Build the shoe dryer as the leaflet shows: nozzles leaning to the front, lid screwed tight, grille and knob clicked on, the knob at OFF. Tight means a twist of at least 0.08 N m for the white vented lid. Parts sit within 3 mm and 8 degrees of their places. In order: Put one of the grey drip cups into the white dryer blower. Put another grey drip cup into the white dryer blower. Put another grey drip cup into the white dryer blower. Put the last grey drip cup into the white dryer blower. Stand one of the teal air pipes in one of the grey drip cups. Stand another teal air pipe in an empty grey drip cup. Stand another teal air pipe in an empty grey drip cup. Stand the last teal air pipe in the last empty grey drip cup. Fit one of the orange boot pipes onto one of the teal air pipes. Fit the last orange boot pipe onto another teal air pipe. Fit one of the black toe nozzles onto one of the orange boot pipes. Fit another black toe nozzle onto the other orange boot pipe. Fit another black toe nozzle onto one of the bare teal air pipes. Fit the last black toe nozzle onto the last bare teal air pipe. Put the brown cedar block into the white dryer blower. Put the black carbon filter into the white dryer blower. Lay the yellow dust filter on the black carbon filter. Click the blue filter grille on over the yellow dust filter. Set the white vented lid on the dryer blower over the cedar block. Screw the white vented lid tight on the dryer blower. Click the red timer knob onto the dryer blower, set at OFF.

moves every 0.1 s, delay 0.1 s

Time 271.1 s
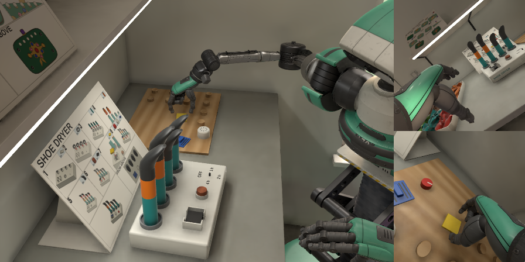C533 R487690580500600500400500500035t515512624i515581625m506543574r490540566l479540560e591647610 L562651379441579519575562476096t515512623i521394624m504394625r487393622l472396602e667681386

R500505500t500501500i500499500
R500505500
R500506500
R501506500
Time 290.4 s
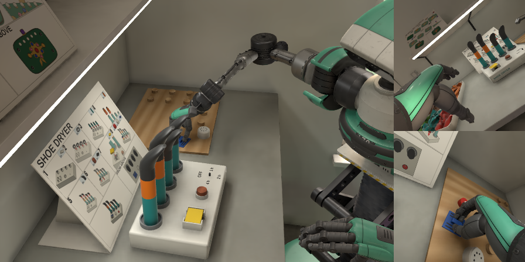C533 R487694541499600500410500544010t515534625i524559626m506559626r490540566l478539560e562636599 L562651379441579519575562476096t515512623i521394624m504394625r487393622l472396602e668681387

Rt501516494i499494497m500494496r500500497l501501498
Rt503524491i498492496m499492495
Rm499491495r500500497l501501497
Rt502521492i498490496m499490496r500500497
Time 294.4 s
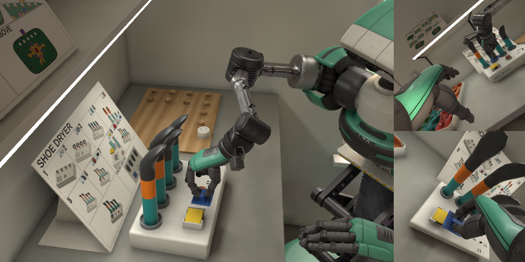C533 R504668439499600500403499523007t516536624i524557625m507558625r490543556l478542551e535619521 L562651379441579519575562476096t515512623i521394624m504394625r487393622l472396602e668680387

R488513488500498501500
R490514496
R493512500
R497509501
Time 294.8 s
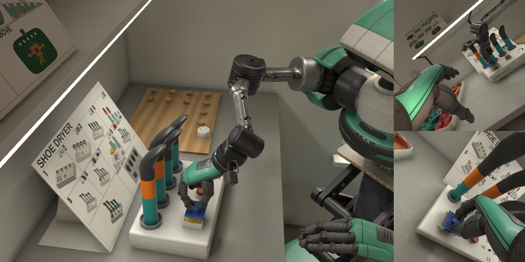C533 R500674435498600501402498521007t516536624i524557625m507558625r490543556l478542551e536623515 L562651379441579519575562476096t515512623i521394624m504394625r487393622l472396602e668681387

R499506500
R500503499499500500500
hold
hold
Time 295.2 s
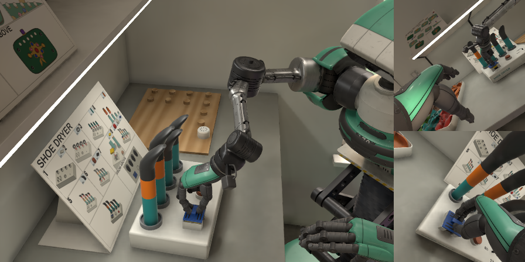C533 R499676435498600500402498521007t516536624i524557625m507558625r490543556l478542551e536624515 L562651379441579519575562476096t515512623i521394624m504394625r487393622l472396602e668680387

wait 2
R499500501501500501500
R499501501502500501500
hold
R500501500
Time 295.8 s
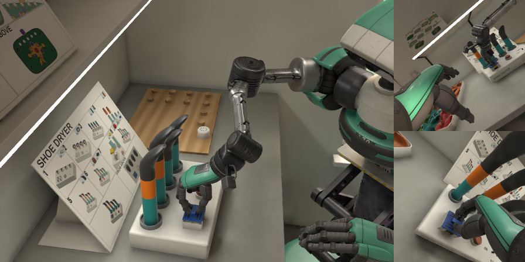C533 R499676435497600501402497521007t516536624i524557625m507558625r490543556l478542551e536624515 L562651379441579519575562476096t515512623i521394624m504394625r487393622l472396602e668680387

R500501500
R500501500
R500501500
R500501500
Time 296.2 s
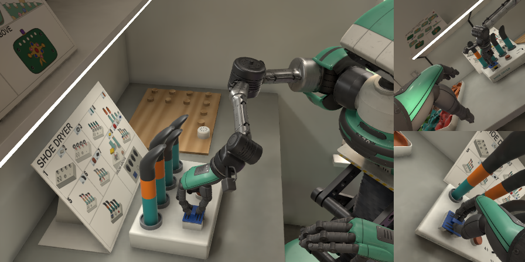C533 R499677435497600502402497521007t516536624i524557625m507558625r490543556l478542551e536624514 L562651379441579519575562476096t515512623i521394624m504394625r487393622l472396602e668680387

R500502500
hold
R500502500
R500503500
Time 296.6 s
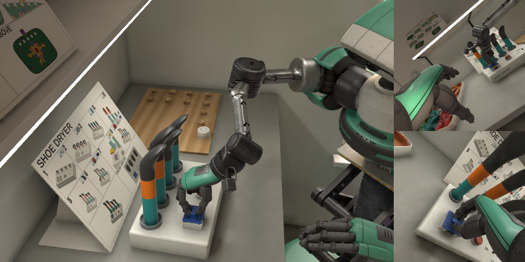C533 R499677435497600501402497521007t516536624i524557625m507558625r490543556l478542551e536625514 L562651379441579519575562476096t515512623i521394624m504394625r487393622l472396602e668680387

R500503500
hold
R500504500
hold
R499505500
hold
R499506500t504521492
hold
R499507500
R499501500
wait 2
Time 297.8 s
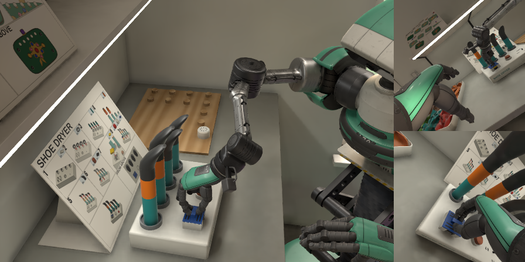C533 R499677435498600501402497521007t516536624i524558625m507558625r490543556l478542551e536625514 L563651379441579519575562476096t515512623i521394624m504394625r487393622l472396602e668681387

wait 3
R500500500
hold
R500499500
hold
R500498500
R500497500
hold
hold
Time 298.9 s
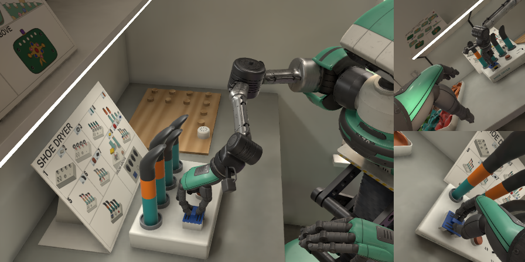C533 R499677435497600502402497521007t516536624i524557625m507558625r490543556l478542551e536625514 L562651379441579519575562476096t515512623i521394624m504394625r487393622l472396602e668681387

hold
hold
hold
R501499500
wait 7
Rt502515495i499493498m499493497
Rt501504499i500498499m500498499
Rt500499500i500501500m500501500
Rt500499500i500501500m500501500
Rt500498500i500502500m500502500
Rt500498500i500502500
Rt500494500i500506500m500506500r500499502l500499501
Rt500491500i499509500m500509500r500498504l500498504
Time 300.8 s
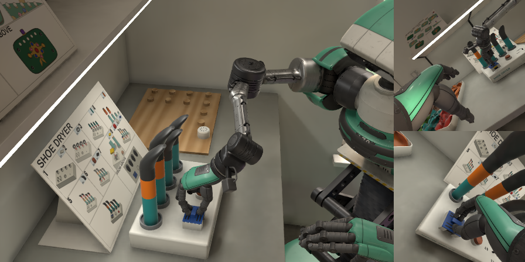C533 R499677435497600502402497521013t516533624i524561625m507561626r490543556l478542551e536625514 L562651379441579519575562476096t515512623i521394624m504394625r487393622l472396602e668680387

Rr500498507l501497504
Rt499496500l501499505
Ri500501500
Rm499500500r500500502l500500502
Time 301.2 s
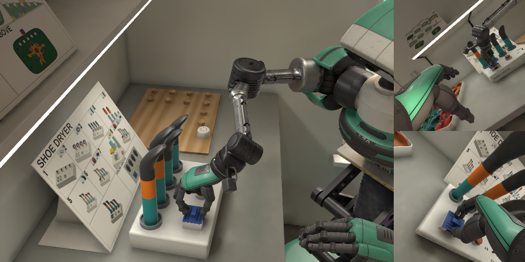C533 R499677435497600502402497521029t516525624i523569625m507569626r490541562l478539555e536625514 L562651379441579519575562476096t515512623i521394624m504394625r487393622l472396602e668680387

Rr500500502l500500502
Rr500500502
Rr500500502l500500502
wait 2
R499495501
R499489501
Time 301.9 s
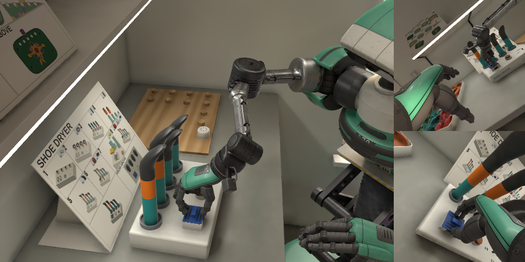C533 R499677435497600502402497521030t515525625i524569625m506569626r490541566l478539559e536625514 L562651379441579519575562476096t515512623i521394624m504394625r487393622l472396602e668680387

R500481502
R502477505t500497500i500502500m500502500
R507479519
R512486534t500498500
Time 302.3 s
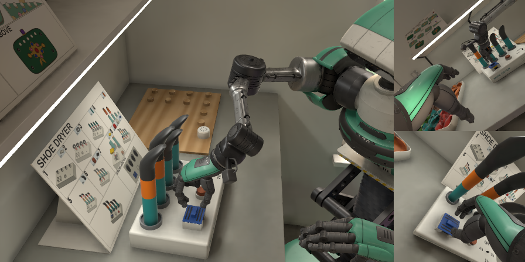C533 R499670436497600501402497521031t515524625i524570625m506570626r490541566l478539559e536622515 L562651379441579519575562476096t515512623i521394624m504394625r487393622l472396602e668680387

R513491544t500497500i500503500m500503500e491492543
R513494546t500498500i500502500
R513496546t500496500i500504500m500504500
R512498546t500498500i500502500m500502500
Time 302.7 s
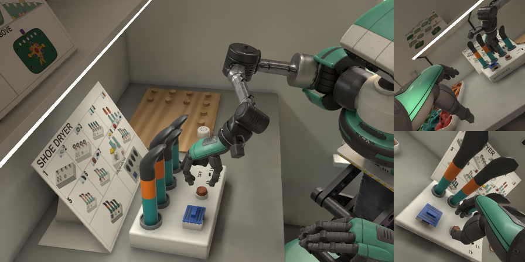C533 R504666452497600501402497521037t515521625i524573625m506573626r490541566l478539559e533619532 L562651379441579519575562476096t515512623i521394624m504394625r487393622l472396602e668681387

R512500547t500495500i500504500m500504500
R512502547t500498500i500502500m500501500e504501545
R509503547t500495500i500505500m500505500
R507504546t500499500i500502500m500502500
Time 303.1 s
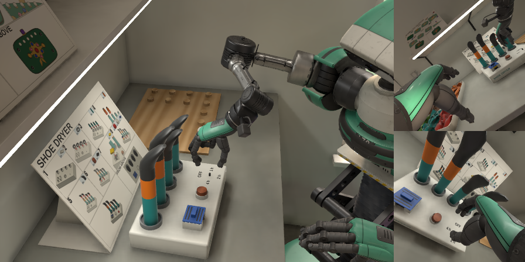C533 R510665471497600501402496521045t515517625i524577625m506577626r490541566l478539559e533620551 L562651379441579519575562476096t515512623i521394624m504394625r487393622l472396602e667681387

R506503545t500495500i500505500m500505500
R507504546t501498500i500501500m500501500
R507503546t501495500i500505500m500505500
R506503546t500498500i500502500m500502500e524509545
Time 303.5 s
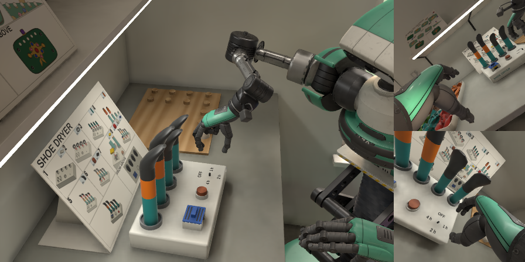C533 R513667490497600501402497521053t515513625i524581625m506581626r490541566l478539559e539624570 L562651379441579519575562476096t515512623i521394624m504394625r487393622l472396602e667681387

R503503547500498500500t500495500i500504500m500505500e530511546
R500504547500496499500t500498500i500502500m500502500e536515547
R496506548501494499500t500497500i500503500m500503500e541520545
R492506547500493499500e547520542
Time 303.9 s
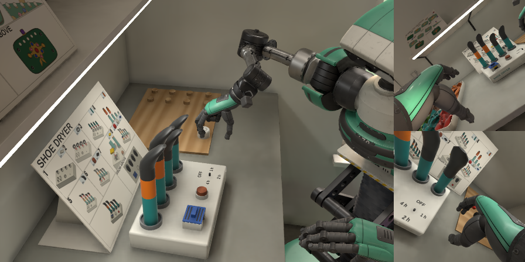C533 R514669510497600501402497518061t515509625i524584626m506585626r490541566l478539559e552629590 L562651379441579519575562476096t515512623i521394624m504394625r487393622l472396602e667681387

R490509547500491499500e551520536
R489509546500489499500
R488508544500489499500
R487510543500489499500
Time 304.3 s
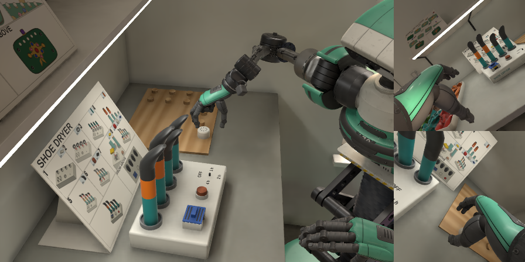C533 R511672529499600500400499505063t515508625i524586626m506586626r490541566l478539559e572637605 L562651379441579519575562476096t515512623i521394624m504394625r487393622l472396602e668680387

R489515538500491500500
R492520533500494500500
R497521523500497500500
R499520515
